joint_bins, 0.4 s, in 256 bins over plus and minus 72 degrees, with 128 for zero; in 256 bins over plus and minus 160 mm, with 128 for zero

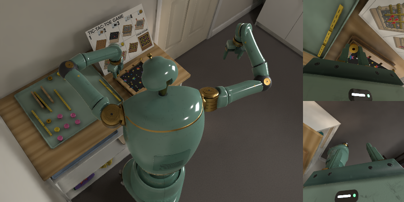R joints 82 88 -39 103 -154 159 -44, 405 -509 203, 0 0 -100, -17 -99 0, 75. L joints 124 37 -112 107 127 -90 144, 513 167 65, 0 0 -100, 79 -61 0, 25. Torso joints 192. Base. Camera -499 257 1386, 50 -17 -85, -23 -97 5

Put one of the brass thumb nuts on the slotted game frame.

128 128 128 128 128 128 128 174 123 129 134 128 126 123 100 48 128 128 128 128
